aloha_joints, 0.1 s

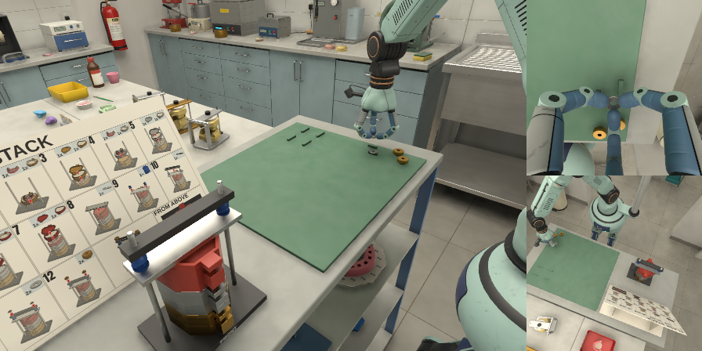R joints 31 25 104 6 43 83, 407 -248 48, 0 0 -100, -47 -88 0, 16, tips 0 -17 132, 13 7 132, -14 8 133. Torso joints 280. Base. Camera 49 588 476, 59 -61 -53, -74 -67 -5
[0.535, 0.443, 1.822, 0.100, 0.759, 1.457, 0.11, 0.000, -0.017, 0.132, 0.013, 0.007, 0.132, -0.014, 0.008, 0.133, 0.280, 0.000, 0.000, 0.000]

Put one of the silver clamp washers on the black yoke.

[0.482, 0.368, 1.878, 0.090, 0.775, 1.405, 0.01, 0.000, -0.016, 0.131, 0.011, 0.006, 0.131, -0.011, 0.006, 0.131, 0.280, 0.000, 0.000, 0.000]
